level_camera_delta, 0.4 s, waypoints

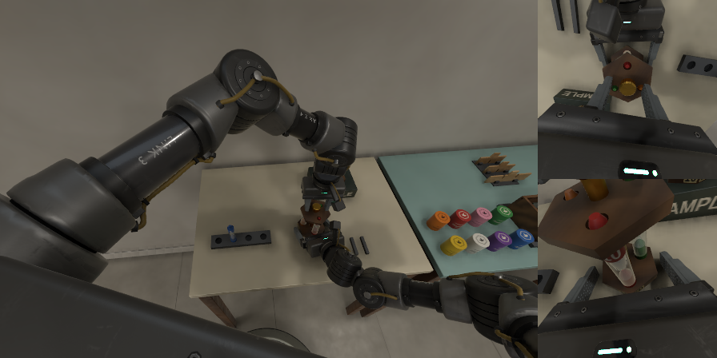R 149 738 379, -24 50 83, 96 0 28, 104. L 148 618 387, 0 100 -1, -100 0 -2, 50. Base. Head 15 51. Camera 756, 0 78 63, 100 0 0

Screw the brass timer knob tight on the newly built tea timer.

R502498496500501500501 L500496500500500500500
